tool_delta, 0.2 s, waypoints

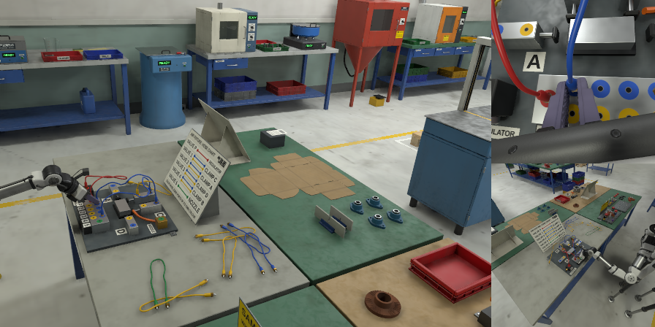R -585 931 1542, 50 73 46, 68 0 -74, 13. Base. Camera 1003, 2 43 90, 100 -5 0

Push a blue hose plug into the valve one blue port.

R501500499500500500515 B500500500
